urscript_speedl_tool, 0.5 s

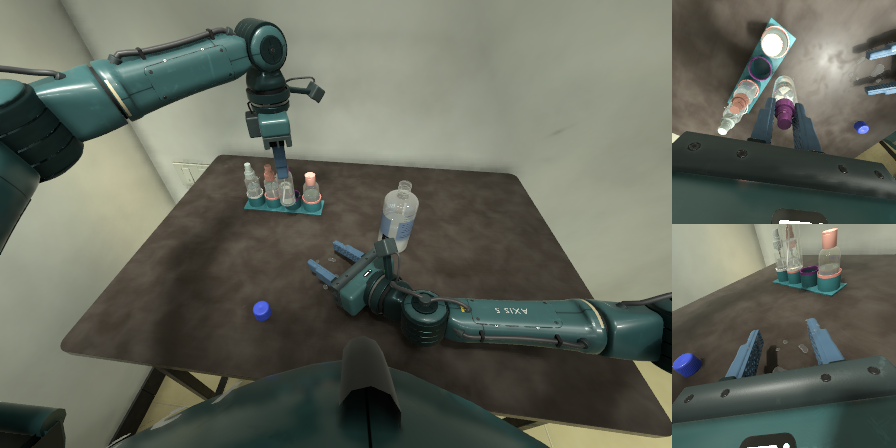R -18 406 316, -69 21 69, 71 0 70, 56. L -110 296 455, 0 100 0, 26 0 -97, 22. Base. Head 5 45. Camera 440, 0 71 71, 100 0 0

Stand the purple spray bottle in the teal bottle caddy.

speedl(in_tool([0.000, 0.000, 0.000, 0.00, 0.00, 0.00]), a=5) # right
rq_move(125) # right
speedl(in_tool([0.019, -0.071, 0.021, 0.01, 0.00, -0.12]), a=5) # left
rq_move(255) # left
set_base([0.000, 0.000, 0.000])
set_head([0.00, 0.00])
